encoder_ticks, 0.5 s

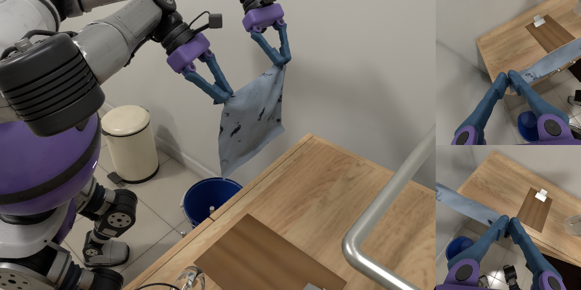R joints 114 28 -100 110 -111 99 107, 528 -156 1049, 60 -34 -72, -49 -87 0, 0. L joints 93 18 -80 67 -81 55 -14, 665 -19 1050, 36 -65 -67, -87 -49 0, 1. Torso joints 168. Camera 519 -758 1429, -1 76 -65, 100 -2 -4
3343,2365,913,3304,784,3172,3271,0,3108,2248,1141,2807,1123,2670,1891,1,168

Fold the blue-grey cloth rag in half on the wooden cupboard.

3343,2365,913,3304,784,3172,3271,0,3108,2248,1141,2808,1123,2669,1891,0,168
